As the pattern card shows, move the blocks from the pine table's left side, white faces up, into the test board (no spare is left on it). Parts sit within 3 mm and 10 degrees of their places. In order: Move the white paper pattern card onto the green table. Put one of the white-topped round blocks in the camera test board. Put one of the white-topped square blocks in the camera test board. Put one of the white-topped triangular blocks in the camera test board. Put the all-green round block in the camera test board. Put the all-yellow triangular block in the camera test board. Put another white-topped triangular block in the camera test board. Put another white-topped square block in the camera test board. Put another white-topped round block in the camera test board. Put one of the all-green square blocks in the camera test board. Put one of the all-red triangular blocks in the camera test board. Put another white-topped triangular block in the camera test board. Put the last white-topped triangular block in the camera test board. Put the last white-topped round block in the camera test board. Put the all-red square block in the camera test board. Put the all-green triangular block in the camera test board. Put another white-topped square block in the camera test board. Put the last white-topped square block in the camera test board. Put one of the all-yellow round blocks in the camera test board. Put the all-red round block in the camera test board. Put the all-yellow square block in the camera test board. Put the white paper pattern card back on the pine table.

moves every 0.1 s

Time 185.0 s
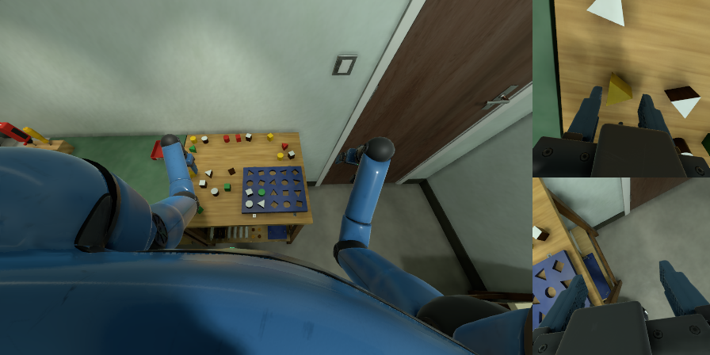C560 R590654356512590542597500474094e567645266 L402705376500600500600500501048e434639303

L500517500
L500511500
L500505500
hold
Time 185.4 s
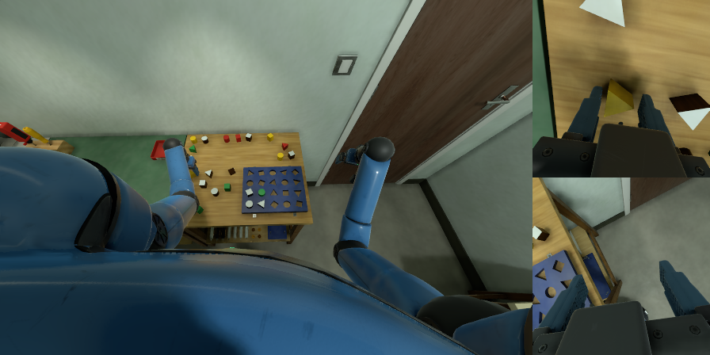C560 R590654355512590542597500474094e567645266 L402710376500600500600500501048e434639303

hold
L500500500500500500460
L500500500500500500460
L500499500500500500460
hold
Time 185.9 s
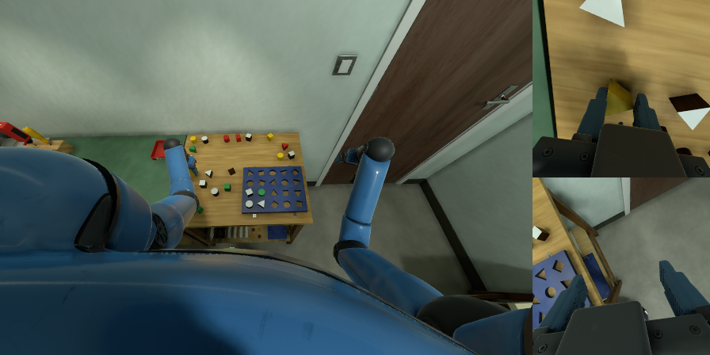C560 R590654356512590542597500474094e567645266 L402709376500600500600500501036e434639304

L500500499500500500464
hold
L501497500
L505484499500501500500
L512470497500502500500
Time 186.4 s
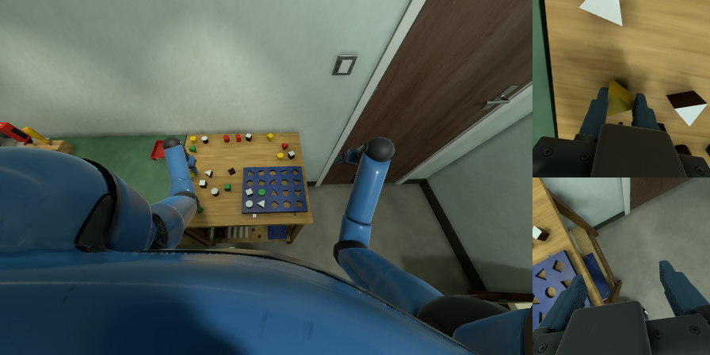C560 R590654356512590542597500474094e567645266 L402708376500600500600500501033e435639303

L526468492500503500500
L539473489500505500500
L548484487499506500500
L552494486499507500500
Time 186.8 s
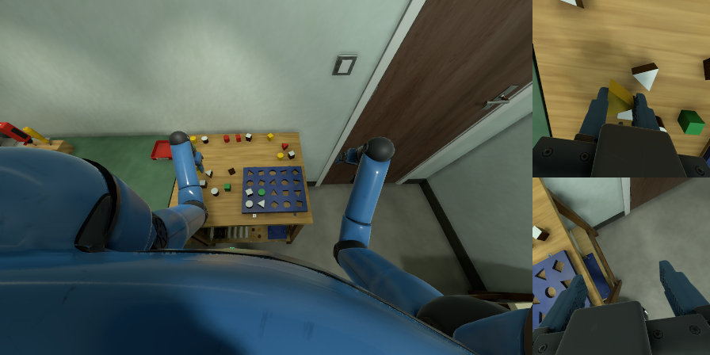C560 R590654356512590542597500474094e567645266 L415695372500600501600501495033e442644295

L553499486499507500500
L553500486500507499500
L553500485500507499500
L553500485500507499500
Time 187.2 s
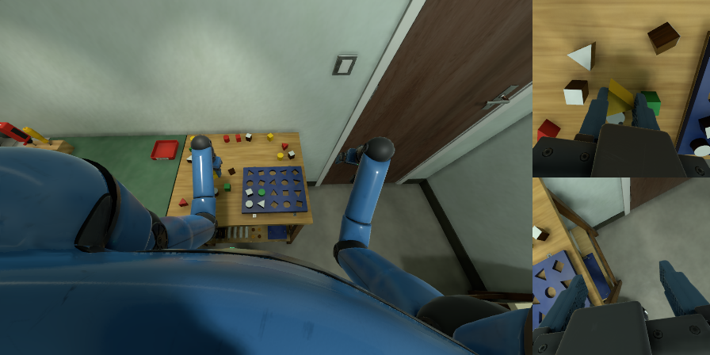C560 R590654355512590542597500474094e567645266 L439695366499600501599501484033e451648286

L552500486500507499500
L552500486499507500500
L553501486499507500500
L553501486500506499500
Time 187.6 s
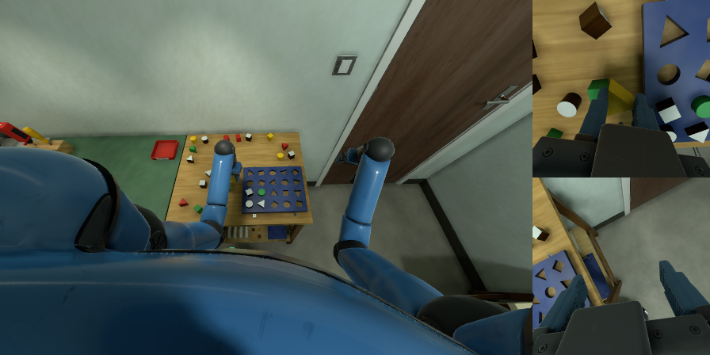C560 R590654356512590542597500474094e567645266 L465695359499600500596501472033e456650281

L552500486500506499500
L552500486500507499500
L553500486500507499500
L553500486500507499500
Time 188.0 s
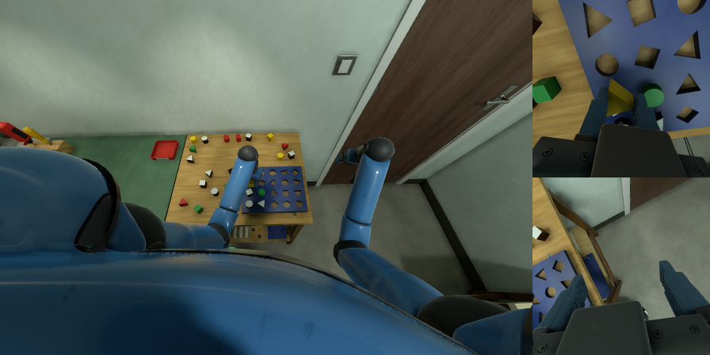C560 R590654356512590542597500474094e567645266 L488695353500600501593501463033e461650279

L553500486500507500500
L550502487499506500500
L541506489499505499500
L530510492500504499500
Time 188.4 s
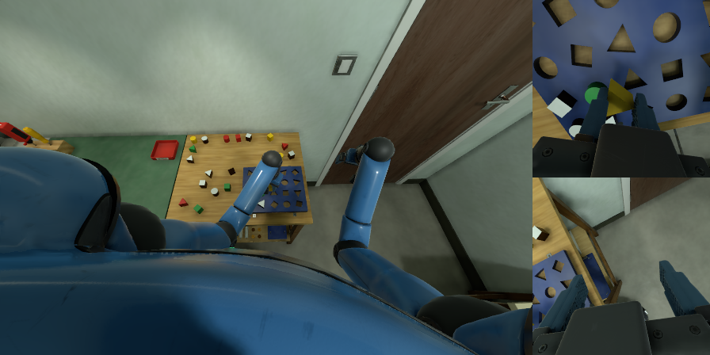C560 R590654356512590542597500474094e566645266 L509696347499600500589501454033e467649280

L516507496
hold
L500500500
hold
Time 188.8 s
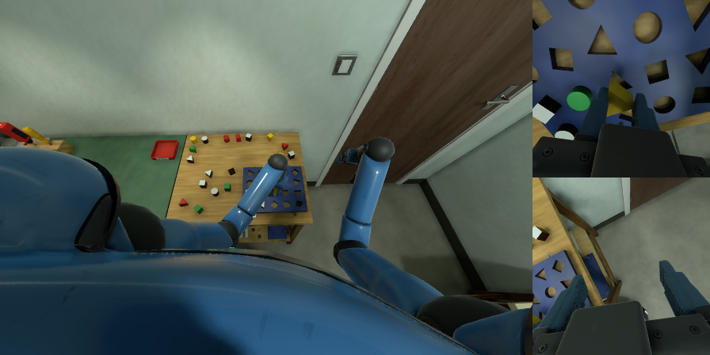C560 R590654356512590542597500474094e567645266 L514698346500600500588500453033e468649281

L500501500
L500507500
L500514500499501500500
L500515500
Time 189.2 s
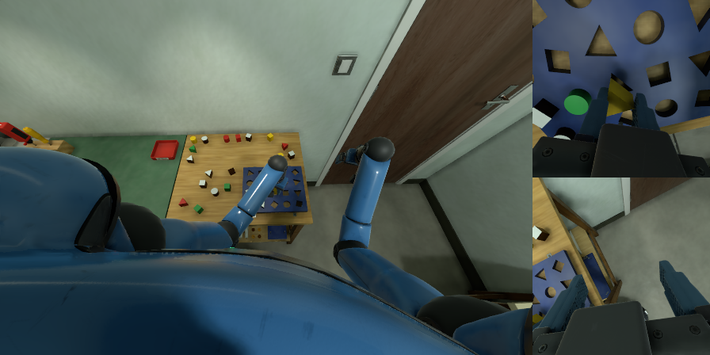C560 R590654356512590542597500474094e567645266 L513701346500600499588500452033e468649281

L500512500
L499511500
L500510500
L500506499
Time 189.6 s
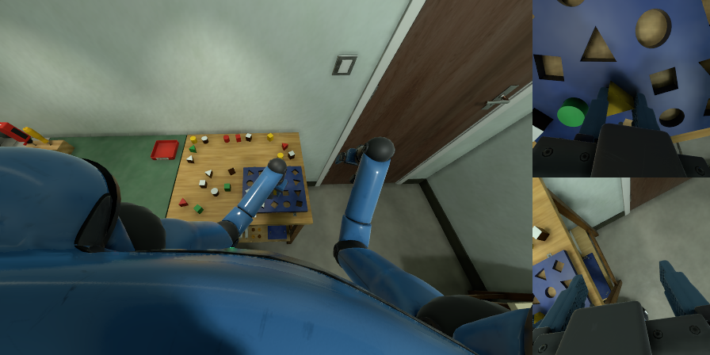C560 R590654356512590542597500474094e567645266 L513707346500600499588500452033e468649281

hold
hold
hold
L500500500500500500510
L500500500500500500507
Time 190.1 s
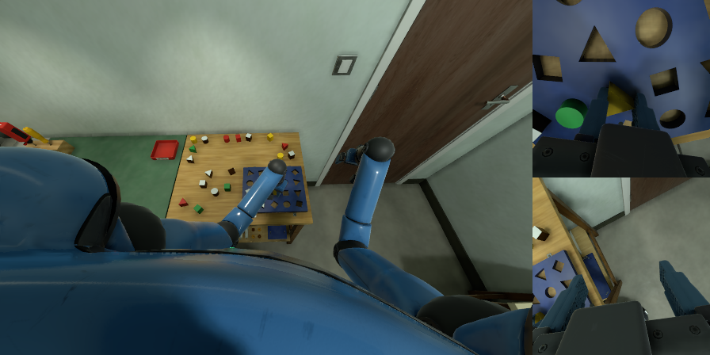C560 R590654356512590542597500474094e567645266 L513707346500600500588500452035e468649280

hold
hold
L500491500
L499477501
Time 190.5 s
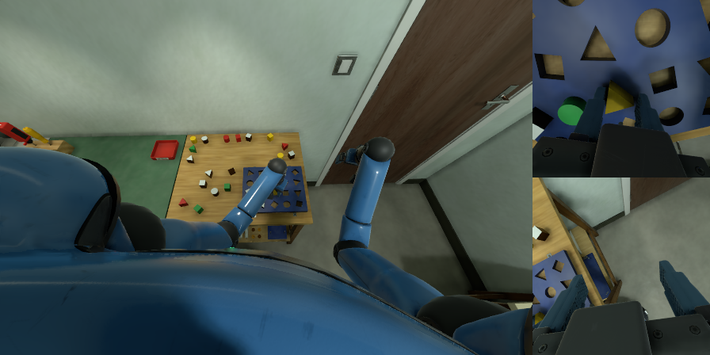C560 R590654355512590542597500474094e567645266 L513704346500600499588500452040e468649280

L487475504500498500500
L468487510500496500500
L455498514500495500508
L452501516500494500500
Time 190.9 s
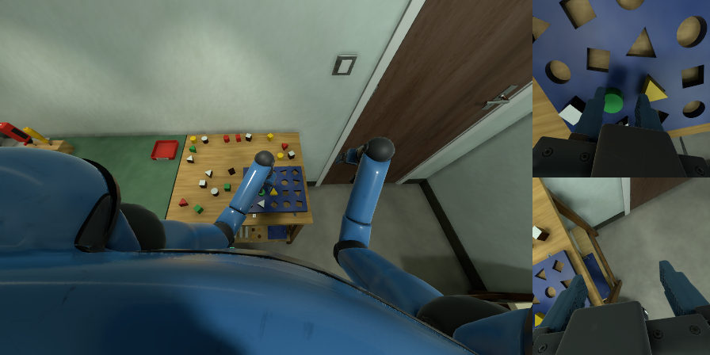C560 R590654356512590542597500474094e567645266 L499699351500600500591500458040e464649280

L452500516500494500500
L453500516500495501500
L453500516500495501500
L453500516500494501500
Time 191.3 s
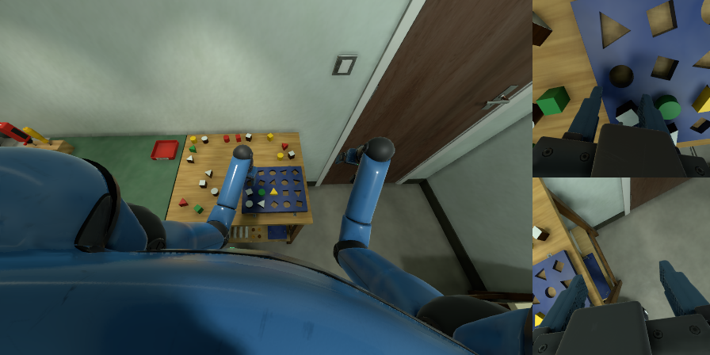C560 R590654356512590542597500474094e567645266 L480699357501600499594499465048e459650281

L453500516500494501500
L453499516501495500500
L452499516501495500500
L452500515500494501500
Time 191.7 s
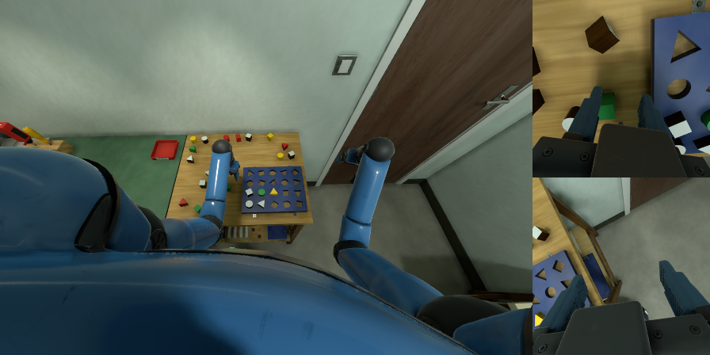C560 R590654356512590542597500474094e567645266 L459699364501600500596499473048e455649285

L453500516500494501500
L453500516500494501500
L453499516500495501500
L453499516501495501500
